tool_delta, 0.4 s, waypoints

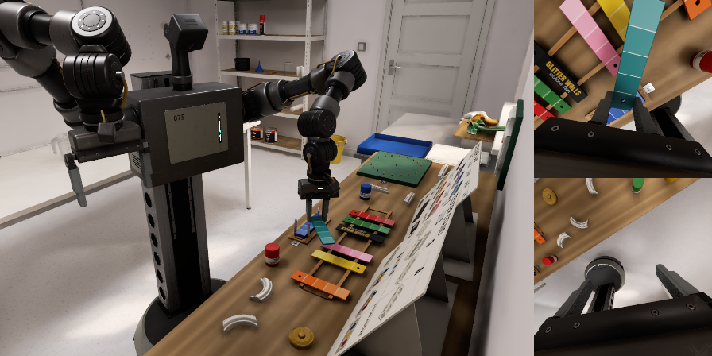R -285 288 611, 0 100 0, -77 0 -63, 110. L 148 538 943, 1 100 -1, -99 1 -13, 35. Base. Camera 622, 0 40 92, 100 0 0

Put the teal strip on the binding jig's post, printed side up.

R500500500 L405468506499499573487 B500500500
